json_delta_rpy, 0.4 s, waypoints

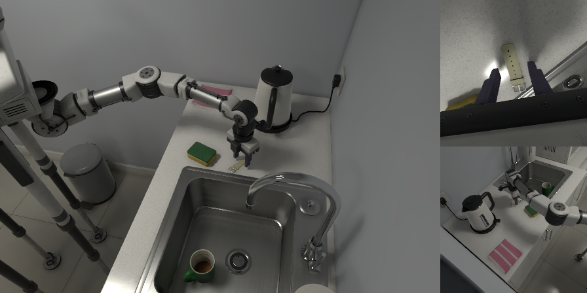R 762 -403 935, 1 0 -100, 18 -98 0, 46. Camera 329 -945 1773, 36 57 -74, 84 -54 0

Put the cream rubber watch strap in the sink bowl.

{"arm": {"position": {"x": -0.9, "y": -1.4, "z": -14.9}, "grip": 0.08}}
